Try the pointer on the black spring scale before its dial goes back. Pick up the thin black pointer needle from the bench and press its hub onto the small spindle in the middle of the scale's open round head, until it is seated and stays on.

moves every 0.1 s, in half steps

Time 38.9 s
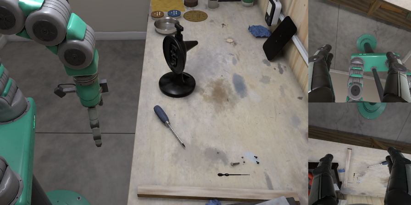C544 R454642381500600500482500598126t500425646i512574647m488574647e392563377 L413622487500600500518500402126t500575645i512426647m488426647e351557480

hold
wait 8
R504502500
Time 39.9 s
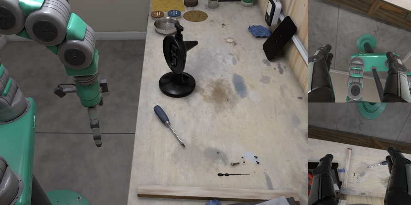C544 R454642381500600500482500598126t500425646i512574647m488574647e392563377 L413622487500600500518500402126t500575645i512426647m488426647e351557480

R524506500500502500500t500506500i500494500m500494500
R546514499t500512500i500489500m500489500
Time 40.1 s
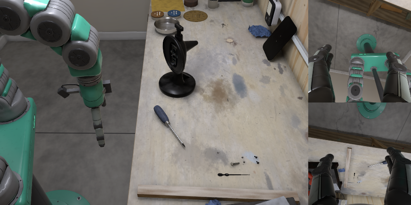C544 R458643381500600500483500599124t500429646i512570647m488570647e394564377 L413622487500600500518500402126t500575645i512426647m488426647e351557480

R573526497501504498500t500511500i500489500m500489500
R590534498501506498500t500509499i500490499m500490499
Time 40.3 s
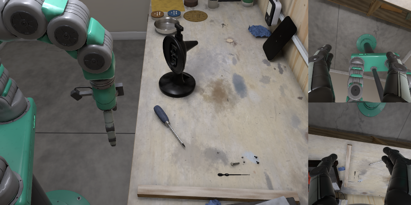C544 R466645381500600500485500599108t500437646i512562647m488562647e401566377 L413622487500600500518500402126t500575645i512426647m488426647e351557480

R595546498499506497500t500507500i500489500m500489500
R595550498499506497500t500506500i500489500m500489500
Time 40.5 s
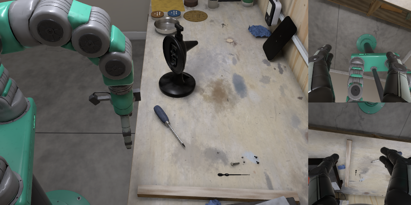C544 R476650381500600500487500599097t500441646i512556647m488556647e412569377 L413622487500600500518500402126t500575645i512426647m488426647e351557480

R593552497t500506500i500488500m500488500
R591556496502506496500t500506500i500489498m500489498
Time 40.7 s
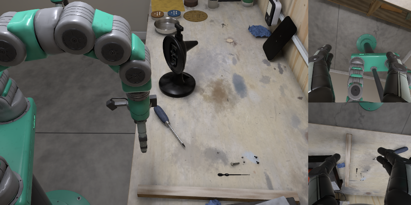C544 R487656380499600500488500599087t500445646i512548647m488548647e422574377 L413622487500600500518500402126t500575645i512426647m488426647e351557480

R589560497500506496500t500507500i500489493m500489493
R586560498500506496500t500508500i500488487m500488487
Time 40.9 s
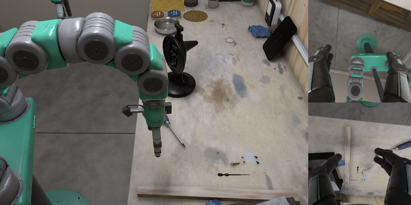C544 R496662380500600500491500600075t500449646i512540642m488540642e432579377 L413622487500600500518500402126t500575645i512426647m488426647e351557480

R586564498500506496500t500509498i500488486m500488486
R586564498500506496500t500509494i500489490m500489490
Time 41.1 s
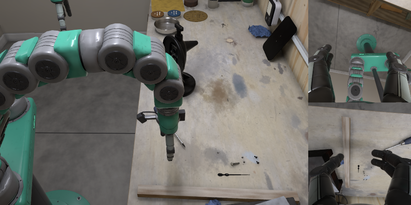C544 R505669380500600500493500600060t500455645i512532633m488532633e441585377 L413622487500600500518500402126t500575645i512426647m488426647e351557480

R586564498500506496500t500509491i500489496m500489496
R583568499500506496500t500510488i500490499m500490499
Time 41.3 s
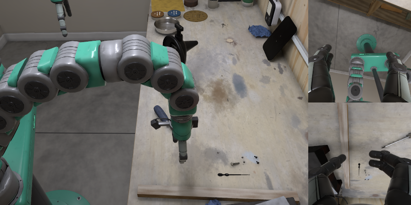C544 R514676379501600500495500600048t500461639i512526631m488526631e450592376 L413622487500600500518500402126t500575645i512426647m488426647e351557480

R583566499500506496500t500511489
R583572499500504496500t500509493i500495500m500495500
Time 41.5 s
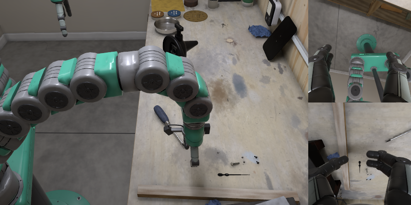C544 R523683379501600500497500600036t500468631i512522631m488522631e458600376 L413622487500600500518500402126t500575645i512426647m488426647e351557480

R584568497500504496500t500507497i500496500m500496500
R580568498500506496500t500506499
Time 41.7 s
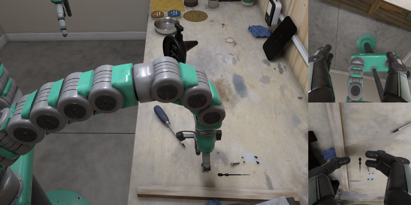C544 R532691379501600500499500600030t500472630i512519631m488519631e467609376 L413622487500600500518500402126t500575645i512426647m488426647e351557480

R571562498502506496500t500505500
R562550499500504496500t500507500
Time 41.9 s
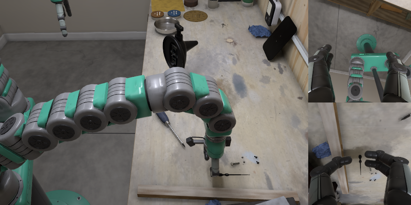C544 R539697379502600500501500600026t500475630i512518631m488518631e474619376 L413622487500600500518500402126t500575645i512426647m488426647e351557480

R550536500500504496500
R534528502t500500499
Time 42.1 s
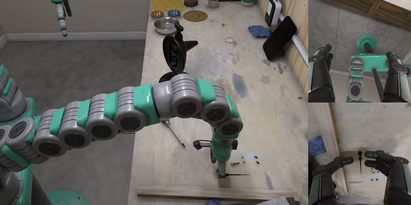C544 R544700379503600500502500600022t500479630i512518631m488518631e479627376 L413622487500600500518500402126t500575645i512426647m488426647e351557480

R520516500t500502499i500497499m500497499
R513508501t500501500i500499500m500499500
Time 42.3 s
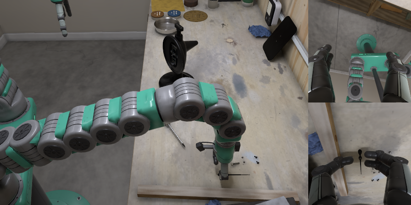C544 R546702379503600500502500600021t500479629i512517630m488517630e481631376 L413622487500600500518500402126t500575645i512426647m488426647e351557480

R506500501t500503499i500498499m500498499
Rt500502500i500501500m500501500
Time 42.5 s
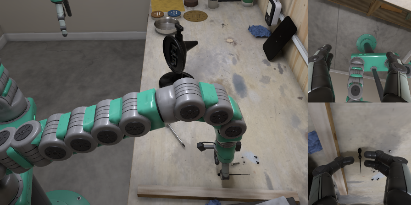C544 R546702379503600500502500600019t500480629i512517630m488517630e481632376 L413622487500600500518500402126t500575645i512426647m488426647e351557480

hold
hold
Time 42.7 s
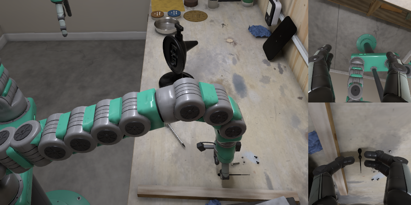C544 R546702379503600500502500600019t500481629i512517630m488517630e481632376 L413622487500600500518500402126t500575645i512426647m488426647e351557480

R504520500t500500501
R511538500
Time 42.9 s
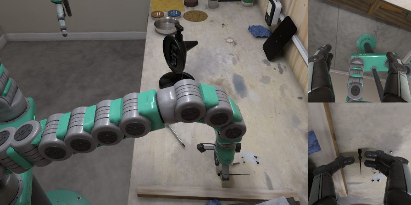C544 R547705379503600500502500600019t500481629i512518630m488518630e481632376 L413622487500600500518500402126t500575645i512426647m488426647e351557480

R511544500
R506538501499500502500
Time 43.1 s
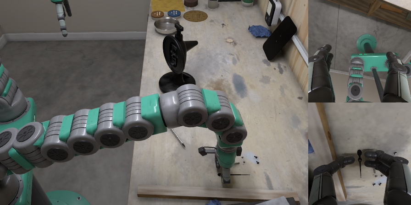C544 R548709379503600500502500600020t500481630i512518630m488518630e483636376 L413622487500600500518500402126t500575645i512426647m488426647e351557480

R502528501
R500516500
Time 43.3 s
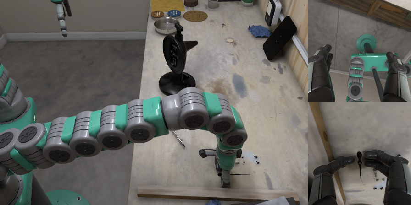C544 R548712379502600500502500600020t500481630i512518630m488518630e484638376 L413622487500600500518500402126t500575645i512426647m488426647e351557480

hold
hold
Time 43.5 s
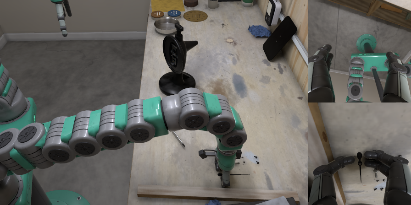C544 R548712379502600500502500600020t500481630i512518630m488518630e484638376 L413622487500600500518500402126t500575645i512426647m488426647e351557480

R500500500
hold
R500502500
R500506500
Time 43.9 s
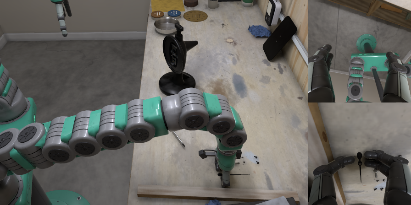C544 R548712379503600500502500600020t500481630i512518630m488518630e484638376 L413622487500600500518500402126t500575645i512426647m488426647e351557480

R500508500
hold
Ri500500501
hold
Rm500500501
Ri500500502
hold
Rt500502500i500498501m500498500
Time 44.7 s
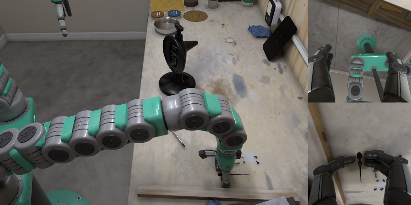C544 R548712379503600500502500600019t500481629i512517630m488517630e484638376 L413622487500600500518500402126t500575645i512426647m488426647e351557480

R500506500t500505500i500496501m500495500
R500504500
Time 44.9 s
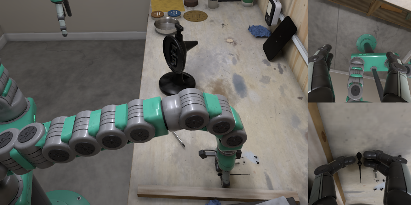C544 R548712379503600500502500600014t500484629i512515630m488515630e484638376 L413622487500600500518500402126t500575645i512426647m488426647e351557480

Ri500496500m500495500
Rt500503500i500496500m500495500
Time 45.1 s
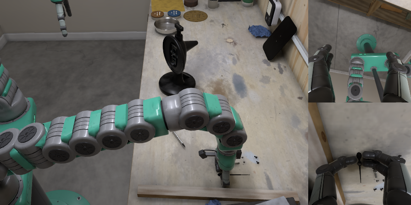C544 R548712379503600500502500600010t500486629i512513630m488512630e484638376 L413622487500600500518500402126t500575645i512426647m488426647e351557480

Rt500503500i500496500m500495500
Ri500496501m500495501
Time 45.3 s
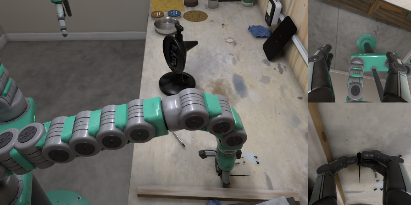C544 R548712379503600500502500600006t500487629i512511630m488509630e484638376 L413622487500600500518500402126t500575645i512426647m488426647e351557480

R498504499t500501501i500499501m500495501
Rt500499500i500500501m500501500
